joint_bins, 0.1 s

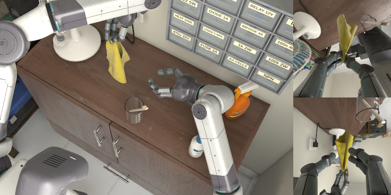R joints 62 23 -36 107 88 -66 -123, 627 55 1025, 8 92 -37, -100 5 -8, 30, tips 0 -24 146, 12 23 147, -12 23 147. L joints 144 16 -124 67 134 -115 97, 620 226 1136, -34 26 -90, -54 -84 -5, 0, tips 0 8 146, 12 -3 148, -12 -5 147. Torso joints 170. Camera 118 -215 1950, 41 25 -88, 53 -85 1

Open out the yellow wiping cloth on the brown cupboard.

128 128 128 128 128 128 128 61 128 128 128 128 128 128 128 128 128 128 128 128 128 128 128 128 0 128 128 128 128 128 128 128 128 128 128
